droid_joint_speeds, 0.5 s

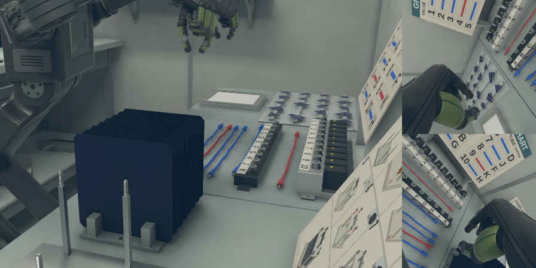R joints 108 58 -80 113 68 -103 53, 474 -312 274, -4 -25 -97, 98 -19 0, 8, tips 15 30 124, 15 62 125, 6 44 75, -10 40 67, -22 39 60. L joints 114 -5 -95 74 67 -101 50, 526 -36 276, 10 56 -82, -98 19 1, 8, tips 15 -30 124, 15 -62 126, 6 -43 74, -10 -40 67, -21 -39 60. Torso joints 371. Base. Camera 566 -1303 391, -7 95 -31, 100 8 2

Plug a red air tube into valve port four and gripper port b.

[0.01, -0.01, 0.00, 0.02, 0.01, -0.02, 0.02, 0.92, 0.000, 0.000, 0.000, 0.000, 0.000, 0.000, 0.000, 0.000, 0.000, 0.000, 0.000, 0.000, 0.000, 0.000, 0.000, 0.01, 0.03, 0.01, 0.05, 0.00, -0.01, 0.02, 0.92, 0.000, 0.000, 0.000, 0.000, 0.000, 0.000, 0.000, 0.000, 0.000, 0.000, 0.000, 0.000, 0.000, 0.000, 0.000, 0.000, 0.109, -0.216, -0.179]
